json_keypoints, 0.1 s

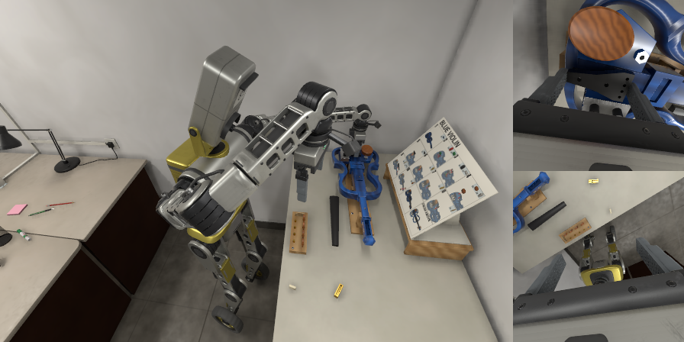R 397 -73 495, 0 0 -100, 0 -100 0, 110. L 420 618 115, -1 0 -100, 30 -95 -1, 91. Base. Camera 524 -513 931, -40 63 -66, 88 47 -9
{"right": {"points": [397.4, -72.7, 614.7, 397.5, -7.7, 494.7, 397.4, -137.7, 494.6]}, "left": {"points": [421.1, 617.2, 234.6, 437.1, 564.9, 114.3, 403.5, 670.4, 114.9]}, "base": [0.0, 0.0, 0.000]}

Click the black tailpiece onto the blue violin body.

{"right": {"points": [397.3, -72.7, 614.7, 397.4, -7.7, 494.7, 397.3, -137.7, 494.7]}, "left": {"points": [421.3, 617.3, 229.8, 435.6, 569.6, 109.5, 405.0, 665.8, 110.1]}}
